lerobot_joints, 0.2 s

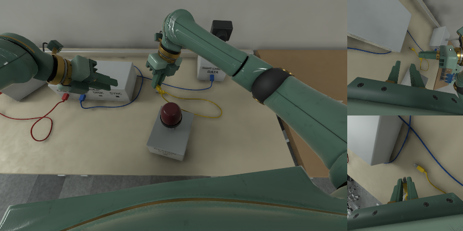R joints 68 12 -59 80 107 -108 60, 515 12 92, -10 38 -92, 50 -78 -38, 12. L joints 65 59 -60 122 99 -71 78, 473 157 157, 29 -55 -78, -7 -83 56, 26. Torso joints 295. Base. Camera 148 -8 511, 47 -6 -88, -12 -99 0
{"right_j1.pos": 68.2, "right_j2.pos": 12.4, "right_j3.pos": -59.1, "right_j4.pos": 79.5, "right_j5.pos": 107.4, "right_j6.pos": -108.1, "right_j7.pos": 59.8, "right_grip.pos": 11, "left_j1.pos": 65.1, "left_j2.pos": 59.3, "left_j3.pos": -60.2, "left_j4.pos": 122.4, "left_j5.pos": 98.5, "left_j6.pos": -70.8, "left_j7.pos": 77.9, "left_grip.pos": 24, "t1.pos": 294.9, "forward.pos": 0.0, "left.pos": 0.0, "turn_left.pos": 0.0}

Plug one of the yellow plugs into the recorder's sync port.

{"right_j1.pos": 66.5, "right_j2.pos": 14.7, "right_j3.pos": -57.1, "right_j4.pos": 82.2, "right_j5.pos": 106.4, "right_j6.pos": -103.9, "right_j7.pos": 64.8, "right_grip.pos": 0, "left_j1.pos": 65.0, "left_j2.pos": 55.7, "left_j3.pos": -60.2, "left_j4.pos": 120.9, "left_j5.pos": 97.7, "left_j6.pos": -69.2, "left_j7.pos": 78.0, "left_grip.pos": 24, "t1.pos": 294.8, "forward.pos": 0.0, "left.pos": 0.0, "turn_left.pos": 0.0}
